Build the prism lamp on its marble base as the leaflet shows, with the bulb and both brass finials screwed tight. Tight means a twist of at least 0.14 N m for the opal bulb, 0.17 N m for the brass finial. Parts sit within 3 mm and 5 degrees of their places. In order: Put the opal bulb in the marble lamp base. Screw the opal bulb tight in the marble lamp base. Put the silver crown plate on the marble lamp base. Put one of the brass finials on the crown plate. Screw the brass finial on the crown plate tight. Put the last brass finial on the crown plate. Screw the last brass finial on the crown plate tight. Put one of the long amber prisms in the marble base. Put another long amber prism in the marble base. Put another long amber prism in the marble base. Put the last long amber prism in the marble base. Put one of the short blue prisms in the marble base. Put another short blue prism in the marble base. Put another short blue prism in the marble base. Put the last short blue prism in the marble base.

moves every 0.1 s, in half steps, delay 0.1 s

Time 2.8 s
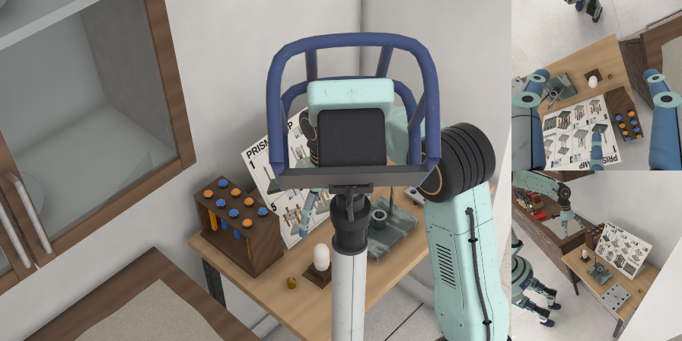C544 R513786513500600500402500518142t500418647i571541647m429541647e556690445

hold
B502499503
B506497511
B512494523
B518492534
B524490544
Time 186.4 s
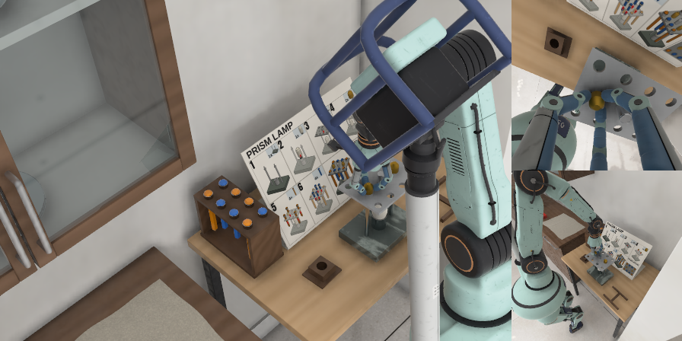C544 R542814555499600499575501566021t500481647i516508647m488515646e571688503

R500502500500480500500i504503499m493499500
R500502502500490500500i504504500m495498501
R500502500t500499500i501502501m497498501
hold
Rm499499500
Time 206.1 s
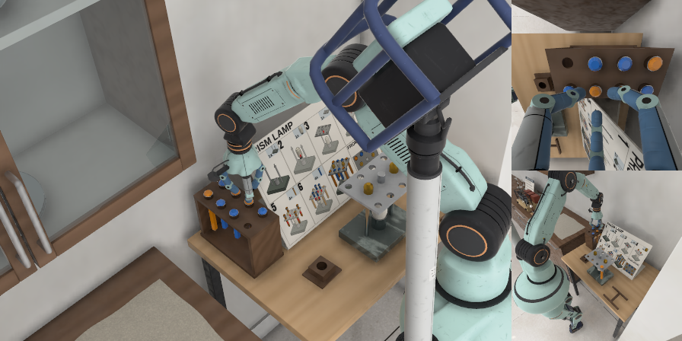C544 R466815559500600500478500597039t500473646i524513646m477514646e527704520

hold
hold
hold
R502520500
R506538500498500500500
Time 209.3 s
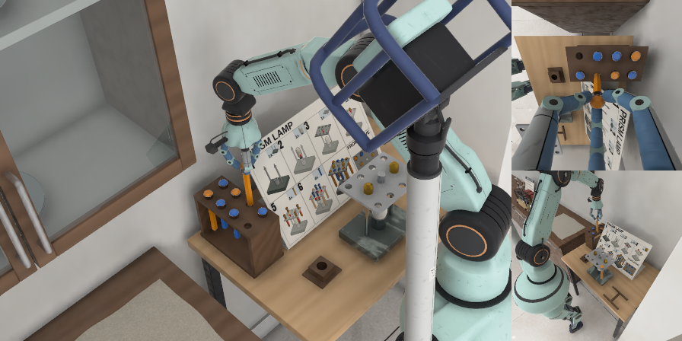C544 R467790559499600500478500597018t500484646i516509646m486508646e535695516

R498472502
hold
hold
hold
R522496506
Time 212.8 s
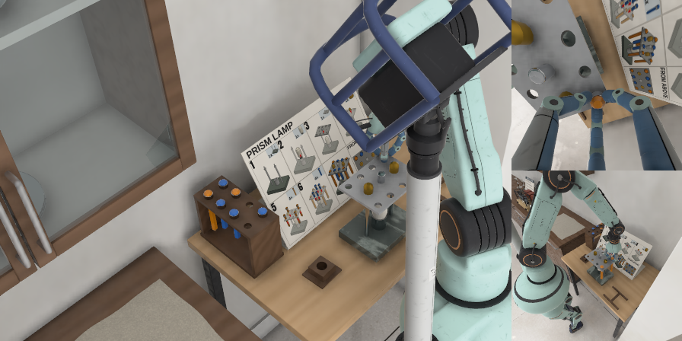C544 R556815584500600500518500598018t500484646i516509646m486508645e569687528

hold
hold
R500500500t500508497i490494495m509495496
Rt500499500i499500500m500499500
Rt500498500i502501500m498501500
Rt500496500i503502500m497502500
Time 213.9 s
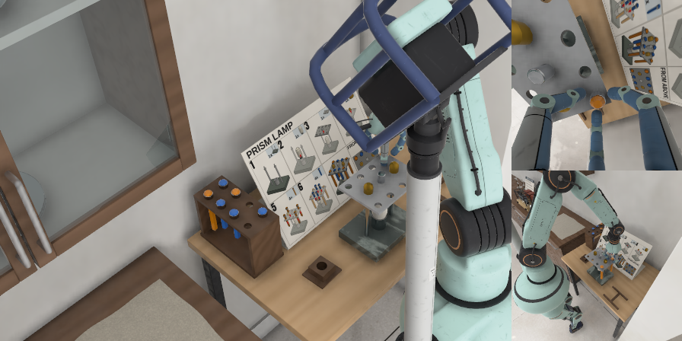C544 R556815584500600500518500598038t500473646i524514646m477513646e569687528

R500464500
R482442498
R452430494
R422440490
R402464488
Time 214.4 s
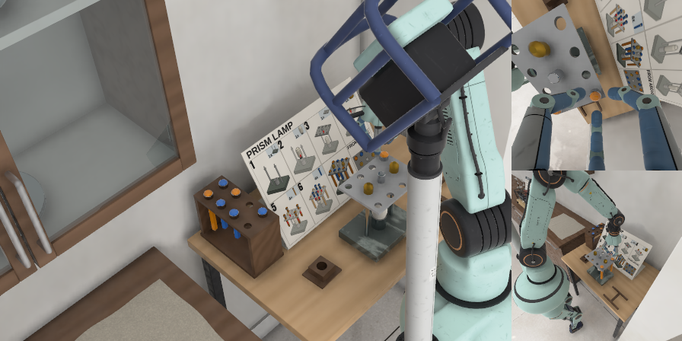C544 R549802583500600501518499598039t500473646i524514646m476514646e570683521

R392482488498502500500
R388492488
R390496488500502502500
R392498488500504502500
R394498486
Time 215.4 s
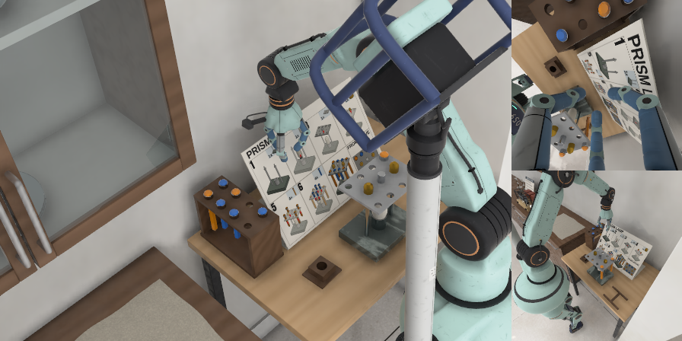C544 R490797575501600500522500598039t500473646i524514646m476514646e545692522

R392496486500502502500
R392496484500502502500
R390498484500502502500
R390502488500502502500
R392516490
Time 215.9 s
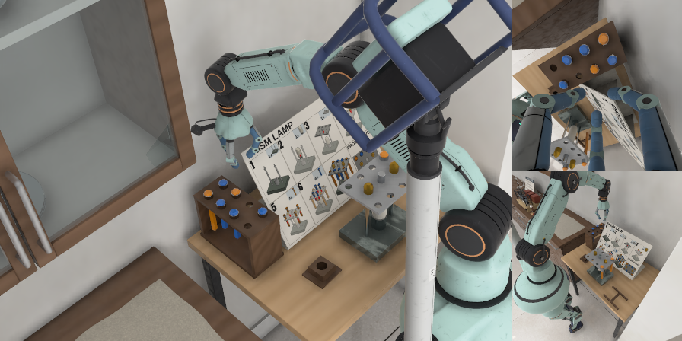C544 R463796571501600500524500597039t500473646i524514646m476514646e529704523

R400538492500502500500
R422560494
R456576498
R482568500
R496544500
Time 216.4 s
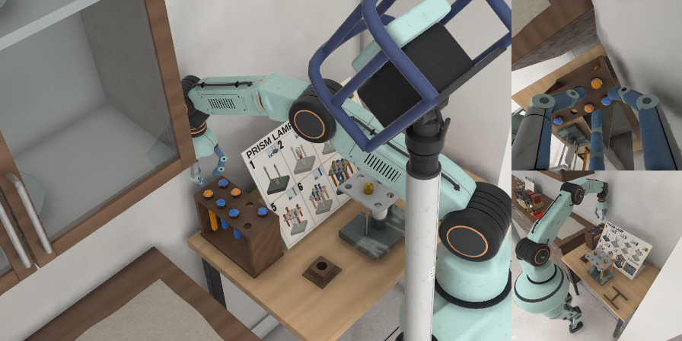C544 R440808569502600499526500597039t500473646i524514646m476514646e512727526

R502522500
R502510500
R500504500
R500502500
hold
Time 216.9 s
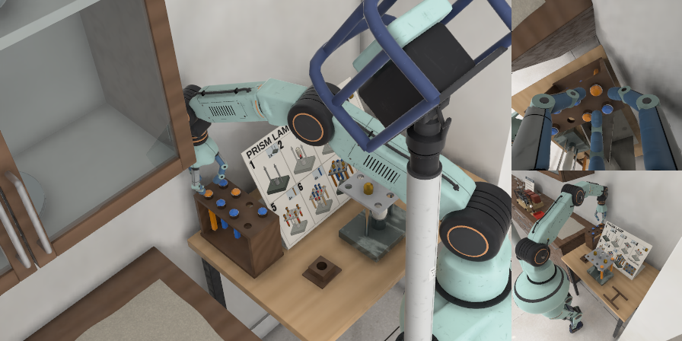C544 R440815569501600500525500597039t500473646i524514646m476514646e511729526

hold
R502520500502502502500
R504538498
R504540498500502502500
R500532500
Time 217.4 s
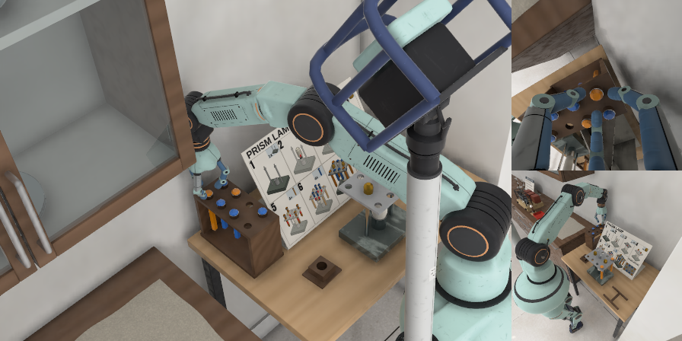C544 R440820568500600500526500596039t500473646i524514646m476514646e511729526

R500520500
R500512500
hold
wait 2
Rt500504500i496498500m503498500
hold
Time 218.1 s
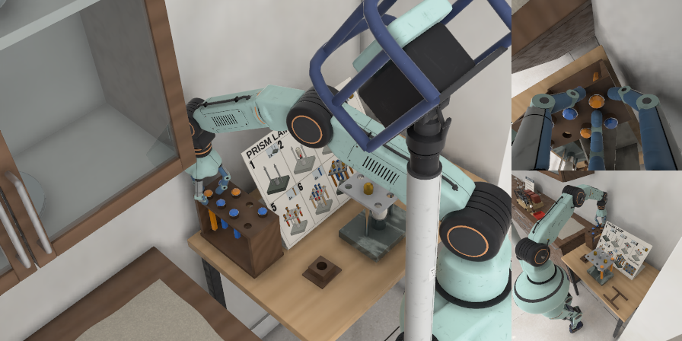C544 R440824568499600500527500596039t500473646i524514646m476514646e511731527

Rt500504500i496498500
Rt500504500i496498500m503498500
Rt500504500i496497500m503498500
Rt500504500i496497500
Rt500504500i496497500m503498500
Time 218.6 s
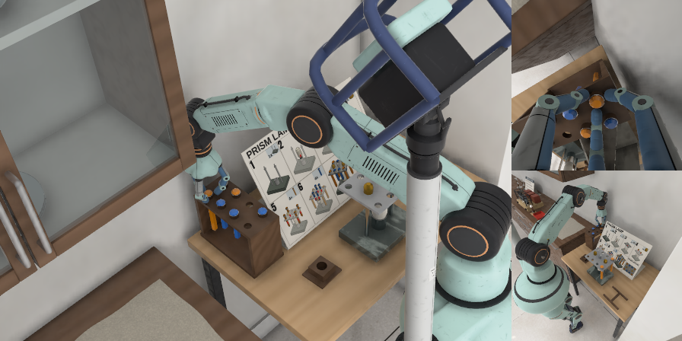C544 R440824568499600500527500596027t500479646i518511647m481511646e511731527

Rt500504500i496498500m503498500
Rt500499500i500501500m503498501
Rt500503499i495497498m503498499
Rt500509495i488493493m511494494
Rt500512494i485491491m513493492
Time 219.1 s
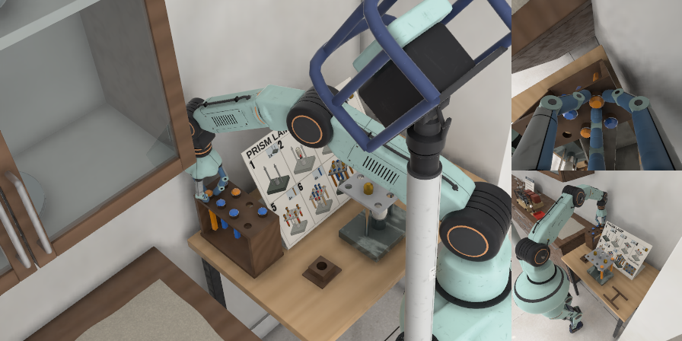C544 R440824568499600500527500596021t500482646i515509647m483509647e511731527

Rt500511495i486492492
R500498500
R500490502
R500474502
R498450500
R498424500
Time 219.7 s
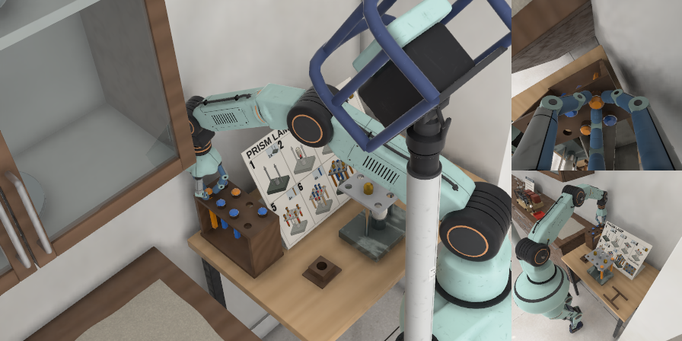C544 R440822569499600500527500596019t500483646i514508646m484509646e511730526

R500408500
R502402498
R502402498
R500408498t500512495i485491492m515492492
R500424500t500513494i483489490m517491491
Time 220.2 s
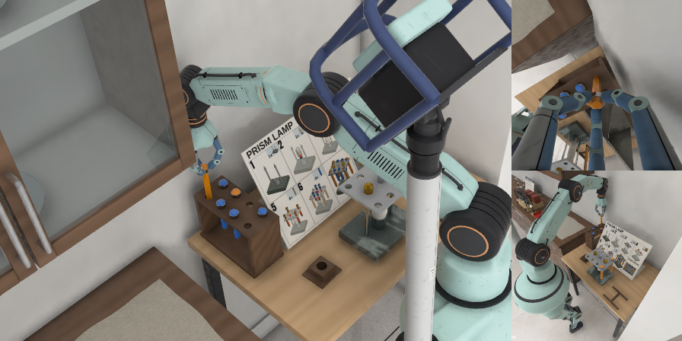C544 R440800568499600501527500596019t500483646i514508646m484509646e515721524

R500450500t500515493i481488489m519490489
R498472500t500512494i484490491m516491491
Rt500510495i487492493m513493493
hold
hold
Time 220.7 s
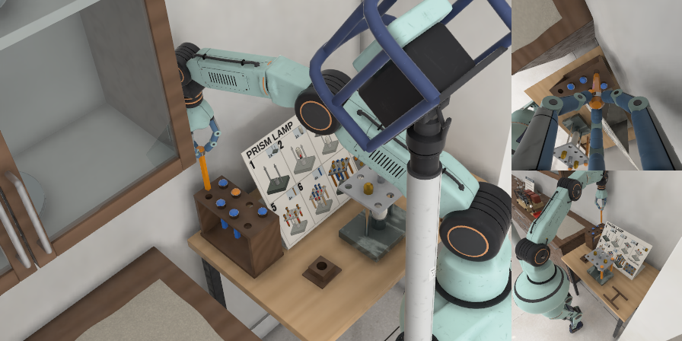C544 R440785568499600500527500596018t500483646i514508646m484509646e515720524

hold
R522496496
R546492490500498500500
R574482482t500511495i486491492m514492493
R592480476500498500500t500512494i484490491m515491491
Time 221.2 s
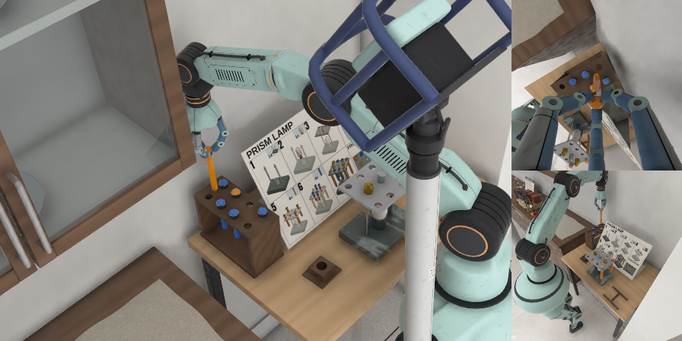C544 R445785567499600500526500596019t500483646i514508646m484509646e519713522

R604478474t500514493i482489489m517490490
R602482474500496498500t500515493i481489489m518490489
R602484476498494498500
R602484476498496498500
R604484476500496498500
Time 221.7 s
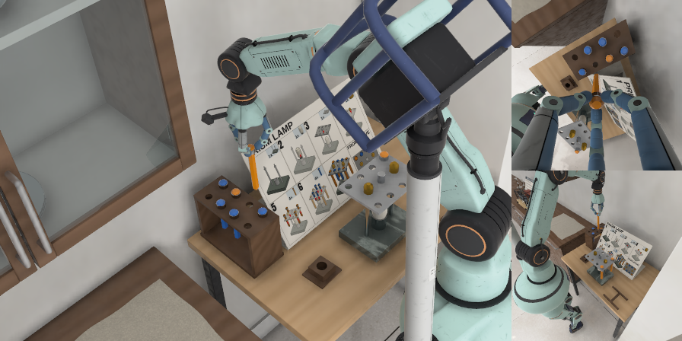C544 R474780560499600500523500597018t500483646i514508646m484509645e540691514

R604482474500496498500
R604482472498496498500
R604482472498496498500
R604482474500494498500
R606482474
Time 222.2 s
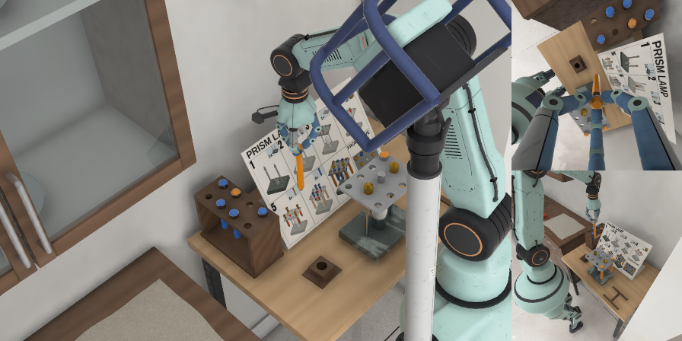C544 R503775553499600500519500598018t500484646i514508646m484509645e561678503

R602484476498496496500
R602486476498496496500
R602488478500496498500
R600492478500496498500
R596506476
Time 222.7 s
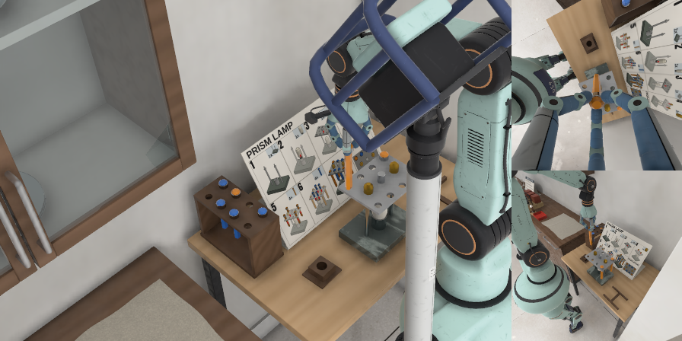C544 R531772547499600501515500599018t500484646i514508646m484509645e580673487

R586522478
R554538488
R520548498
R502546502
R498540502500498498500
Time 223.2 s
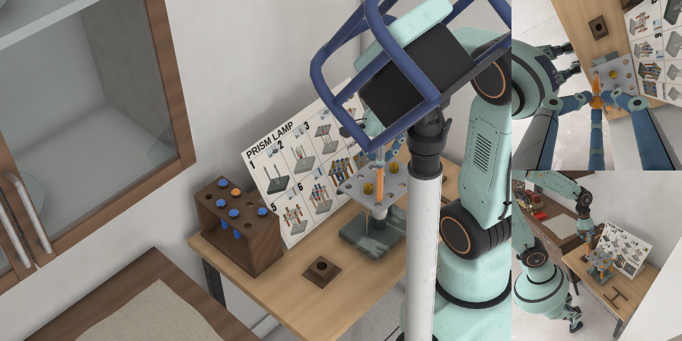C544 R546780543500600500514500599018t500484646i514508646m484509645e585672479

R500550498
R500566498t500513494i483490490m516490491
R500586498t500511494i485492491m514492492
R502596500t500513494i483490490m516491491
R502586500t500514493i481489489m518490490
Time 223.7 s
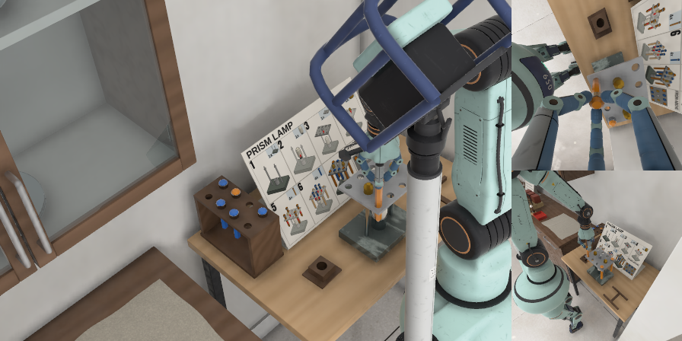C544 R546799543501600500514500599018t500484646i514508646m484509645e578673490

R502568498m518490489
R502548498
R502532500i481490489
R500518500t500512494i484491491m515491491
R500510500t500509496i487493493m512493494
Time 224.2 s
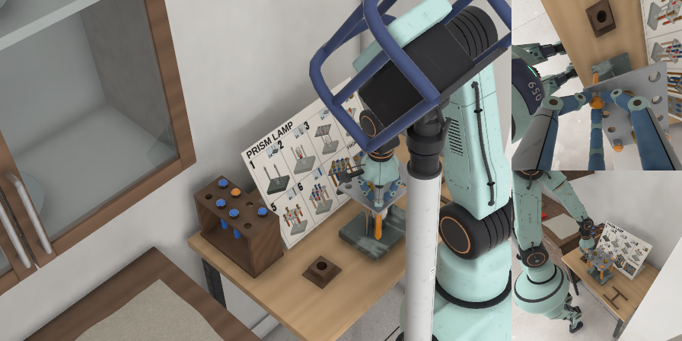C544 R546813543501600500514500599018t500484646i514508646m484509645e570676504

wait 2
Rt500510495
hold
Rt500508497i490495495m510495495
Rt500503499i497498499m503498499
Rt500499500i501500500m499500500
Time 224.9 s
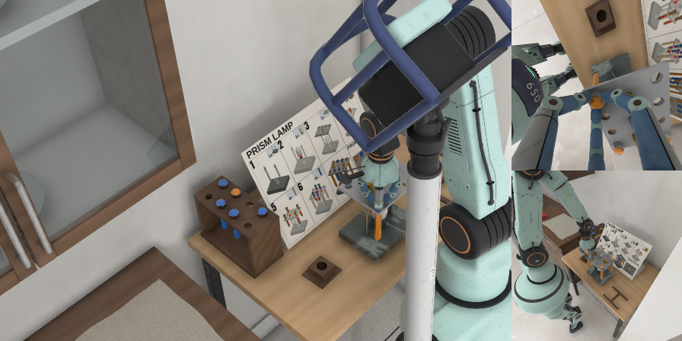C544 R546814543500600500514500599019t500483646i514508646m484509646e569677505

Rt500497500i503501500m497502500
Rt500495500i504502500m496502500
Rt500491500i509506500m492505500
Rt500493500i507505500m495503500
Rm498502500
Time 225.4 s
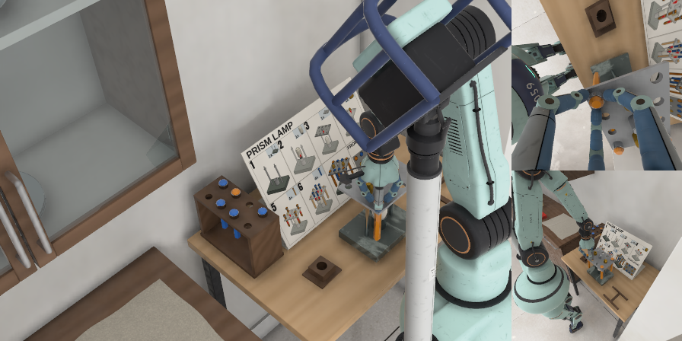C544 R546814543500600500514500599030t500477646i519510647m479511646e569677505

R500496500
R498478500
R490460504500502500500
R458458514500508500500
R424464524500516500500
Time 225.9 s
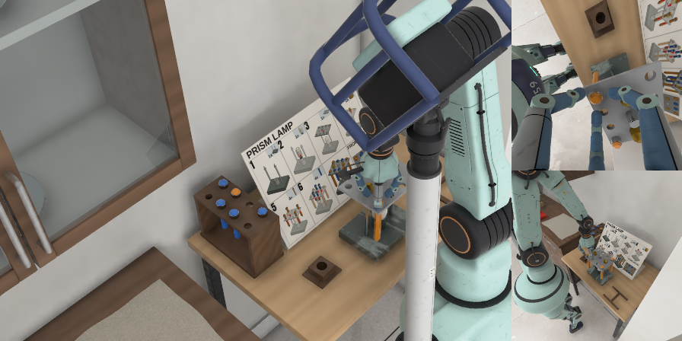C544 R545810543500600500514500599039t500473646i524514647m477513646e571676501

R404474530498524500500
R398480532500528500500
R398486532500532502500
R398488530500534502500
R398488530500536502500
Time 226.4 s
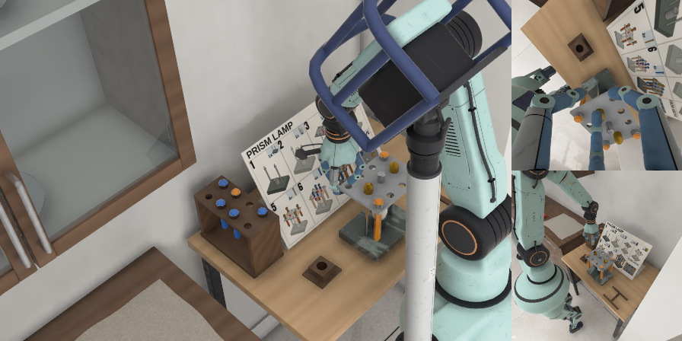C544 R521803551501600500536500593039t500473646i524514647m477513646e563678506

R398486532500538502500
R398484532500540502500
R400486530500540502500
R398486528500540502500
R398490528502538502500
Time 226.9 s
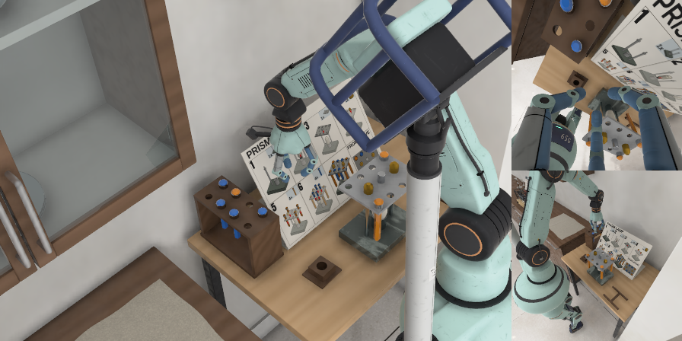C544 R496799558501600500564500577039t500473646i524514647m477513646e548686514

R400496530502534500500
R400506532500532500500
R408526530500530502500
R422546524500524502500
R448562514502518502500
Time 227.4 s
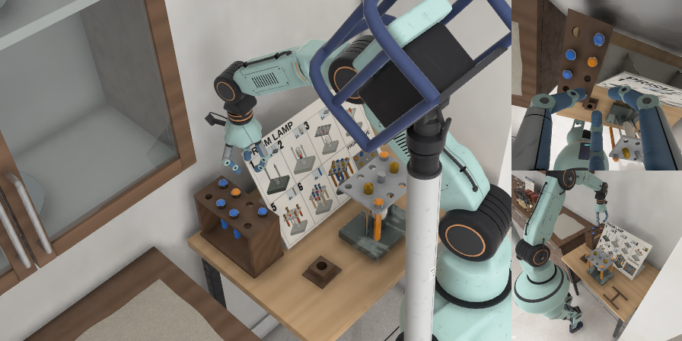C544 R466800566501600499587499549039t500473646i524514647m477513646e530701521

R476568506502510502500
R492552502502504502500
R498530502500502502500
R500514500
R500506500
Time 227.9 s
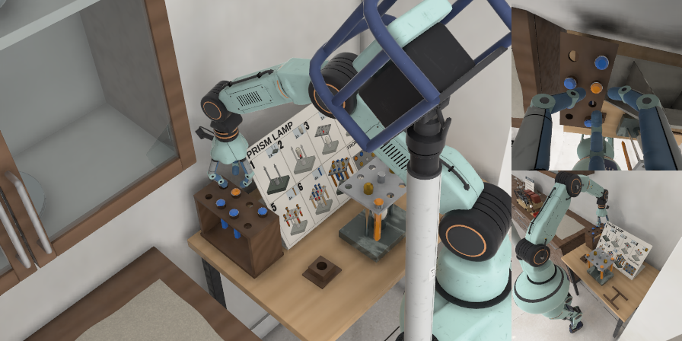C544 R458813568501600500591500541039t500473646i524514647m477513646e523712525

R500502500
R500502500
hold
hold
hold
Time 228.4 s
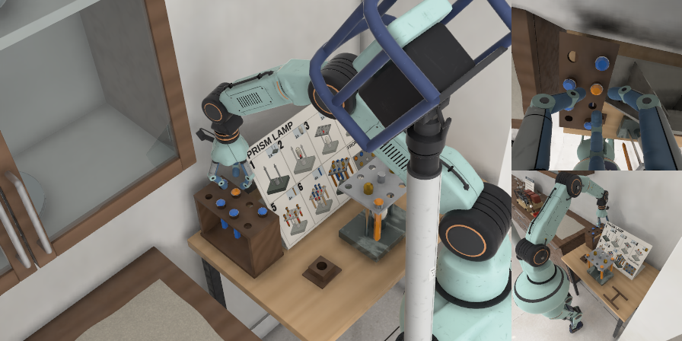C544 R458814568500600500591500541039t500473646i524514647m477513646e522712525

R498520502
R498540502502500500500
R498544502
R498534500
R498522500
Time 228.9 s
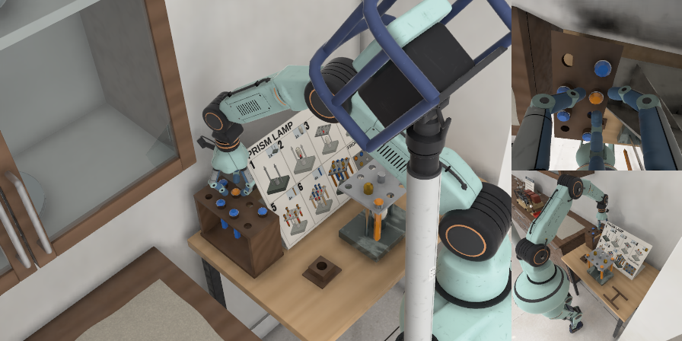C544 R458822569500600500591500541039t500473646i524514647m477513646e521715526

R500512500
hold
R500500500
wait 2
Rt500504500i496498500m503498500
hold
Rt500504500i496498500
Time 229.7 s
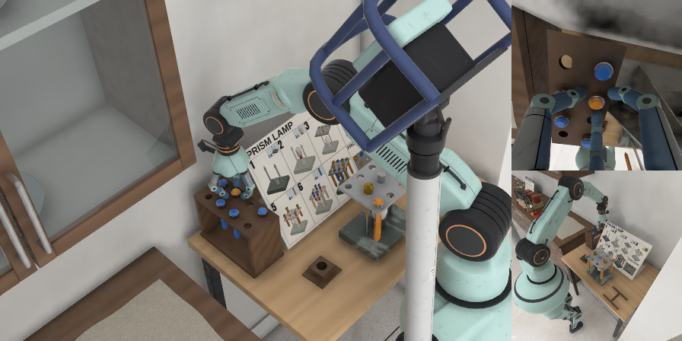C544 R458824568500600500591500541039t500473646i524514647m477513646e520717527

Rt500504500i496497500m503498500
Rt500504500i496497500m503498500
Rt500504500i496497500m503498500
Rt500504500i496498500m503498500
Rt500504500i495498500m503498500
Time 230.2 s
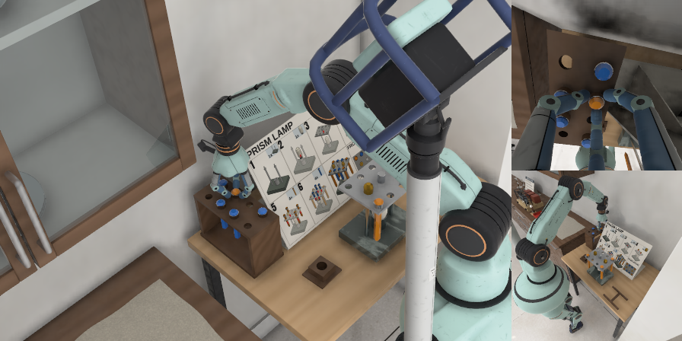C544 R458824569500600501591500541024t500480646i517510647m482510646e520717527

Rt500499500i495498500m499501500
Rt500503498i495497497m504498498
Rt500510495i489493493m512493494
Rt500512495i487492492m516491492
Ri488493493
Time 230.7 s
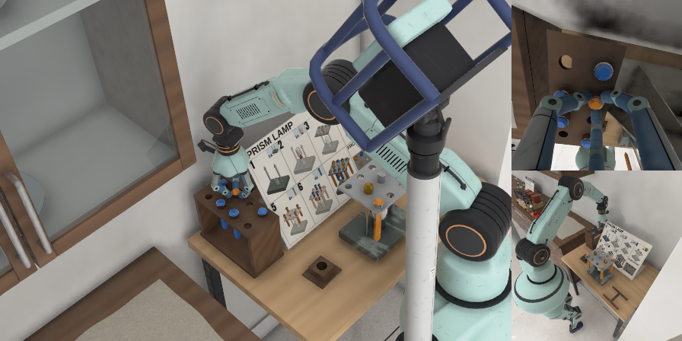C544 R458824569500600500591500541019t500483646i514507646m483510646e520717527

hold
R500490500i487493493
R502474500t500511495
R502450498i486493492m515491492
R502426498t500512495m515490492
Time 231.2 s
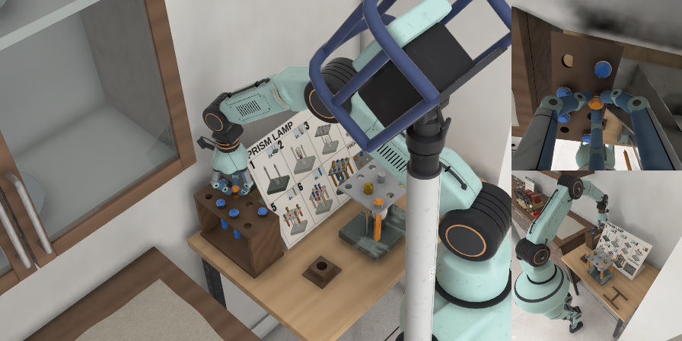C544 R458820569500600501591500541019t500483646i514507646m483510646e520715526

R500406500m516490491
R500400504t500512494i485492492
R500400504t500513494i484491491m517489490
R500408500t500514492i482490489m519488488
R500428498
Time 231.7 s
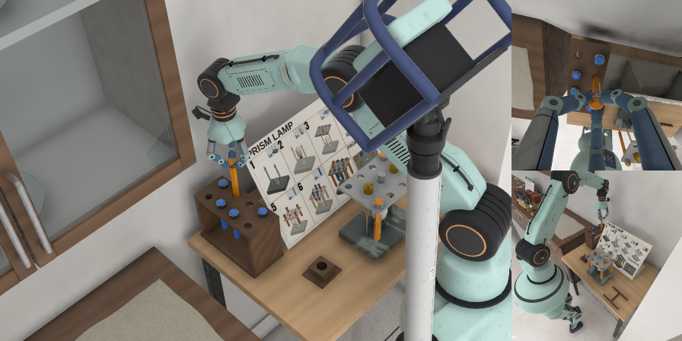C544 R458797569500600501591500541018t500484646i513508646m483510646e526706523

R500452498
R500474498t500514493
R500490500
hold
hold
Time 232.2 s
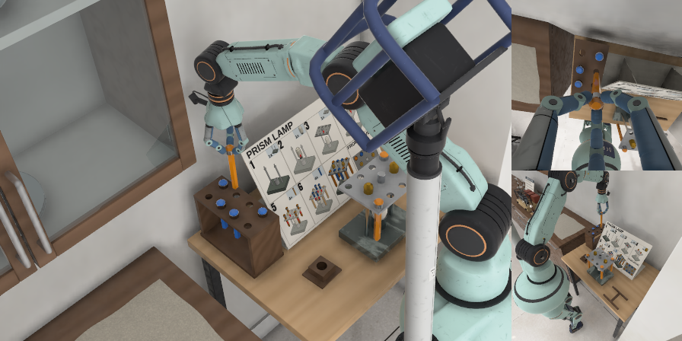C544 R458785568500600501591500541018t500484645i513507646m483509646e528703521

hold
R520496498
R544492494500504500500
R574484490500508500500
R594480488500510500500
R604476488500512500500
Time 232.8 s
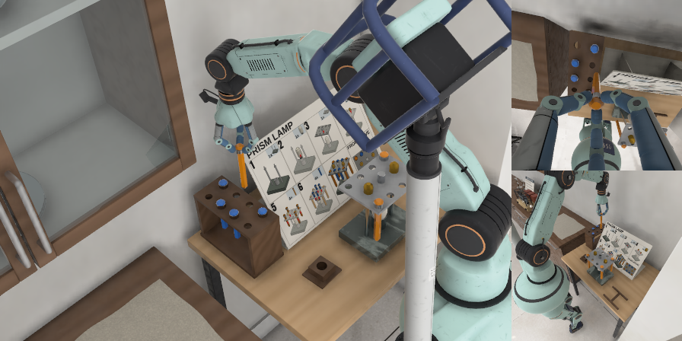C544 R467784568500600501592500538018t500484645i513507646m483509646e535696519

R604478490498516500500
R602480490498516498500
R604480490498516498500
R604482490500518498500i482491489m519487488
R604484488500518498500
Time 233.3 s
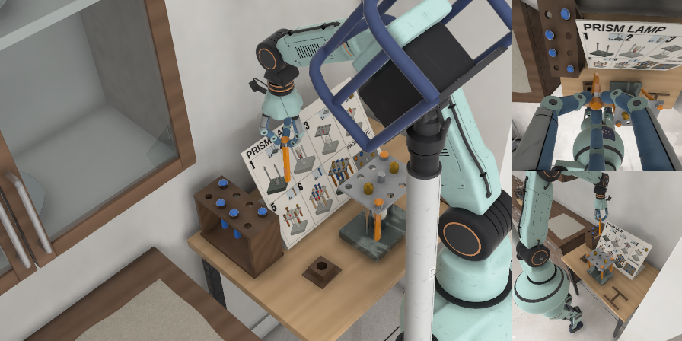C544 R495778565499600500597501525018t500484645i513507646m483509646e555682510

R604486488500516498500
R602488490498514498500
R598494488498512498500
R586504488500508498500
R552522492500504498500
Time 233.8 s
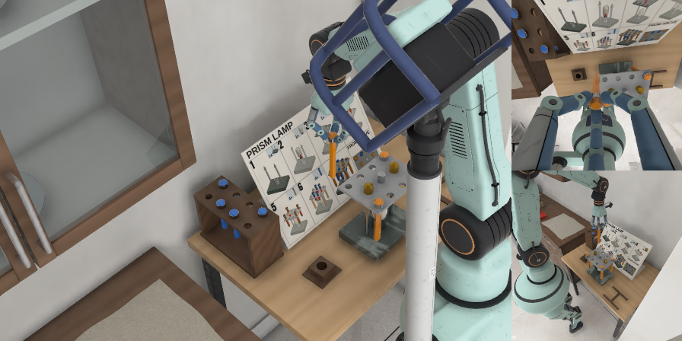C544 R520775562499600500599501512018t500484646i513508646m483509646e571675499

R518538498
R500542502
R498542502
R500554500
R500572502
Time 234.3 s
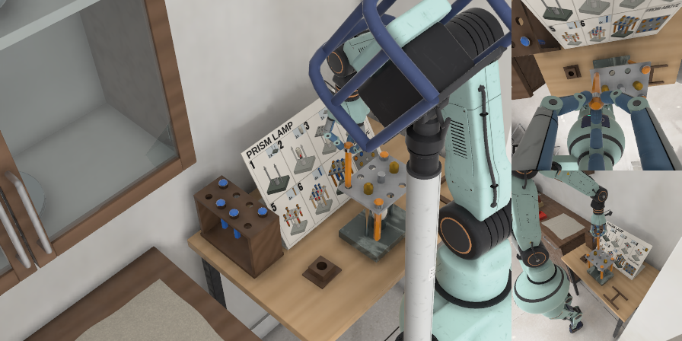C544 R530784561500600500600500509018t500484646i513508646m483509646e571675500

R496586502
R496596500
R498584500
R500566500
R502546500
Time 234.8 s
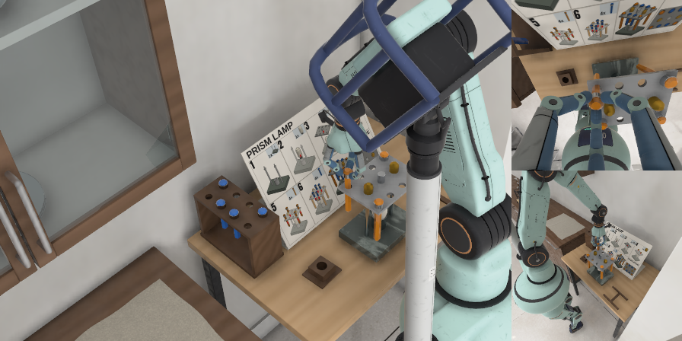C544 R529807561500600499600500509018t500484646i513508646m483509645e563681513

R502530500
R500518500
R500508500
R500502500
hold
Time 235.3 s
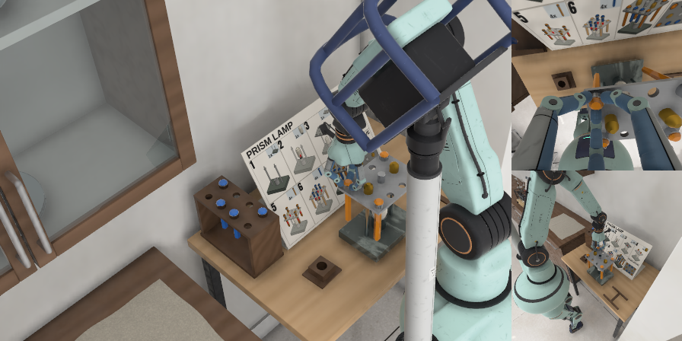C544 R530815561500600500600500509018t500484646i513508646m483509645e560683517

hold
Rt499507497i491495495m510494495
Rt500499500i499500500m501500500
Rt500498500i502501500m498501500
Rt500496500i503502500m497502500
Rt500492500i509505500m494504500
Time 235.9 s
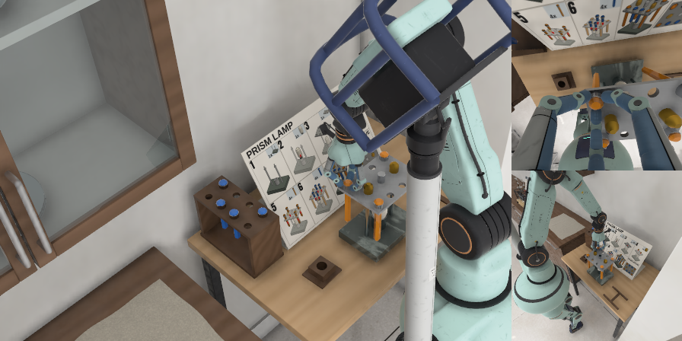C544 R530815561500600500600500509022t500481646i515509646m481510646e560683517

Rt500492500i509505500m493505500
Rm497502500
Rt500498501
R500490500i501500501m501500501
R500470500
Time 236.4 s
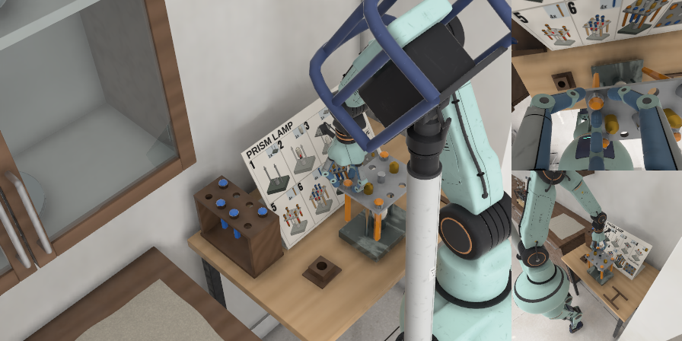C544 R530814561500600500600500509039t500473646i523514646m476514646e560683517

R476462496
R436474486
R406488482
R392498482
R392504480
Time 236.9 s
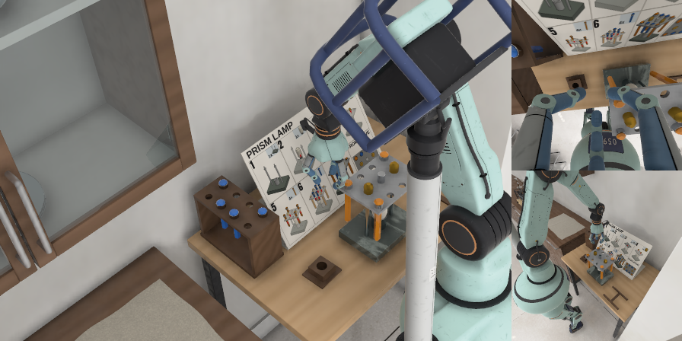C544 R515808558500600500600500509039t500473647i524513647m476514647e557683513

R394508478500498502500
R396508478
R394510480
R398514482
R412518484
